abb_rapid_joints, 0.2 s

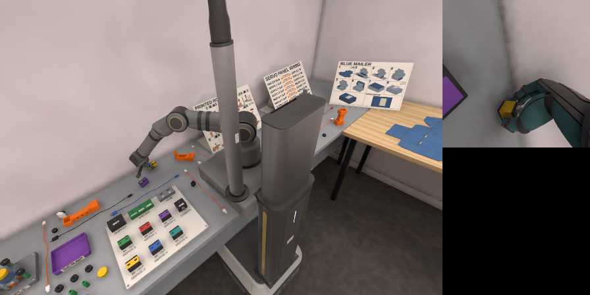R joints -42 73 9 62 105 -50 -107, 529 315 22, 12 -49 -87, 97 24 0, 26, tips 13 19 105, 20 58 105, 6 58 105. Torso joints 586. Base. Camera -446 455 785, 65 -43 -62, -62 -78 -11
MoveAbsJ [-41.7,72.9,8.9,61.6,105.2,-50.3,-107.3], vmax, fine, tool0;
g_MoveTo 26.3;
Set_thumb [12.9,19.3,104.8];
Set_index [19.9,58.3,105.1];
Set_middle [5.5,58.2,105.0];
Set_torso [585.6];
Set_base [0.0,0.0,0.0];

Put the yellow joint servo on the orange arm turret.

g_MoveTo 7.6;
Set_thumb [12.9,24.3,103.8];
Set_index [19.9,54.3,105.1];
Set_middle [5.5,53.2,105.0];
Set_base [0.1,0.0,0.0];
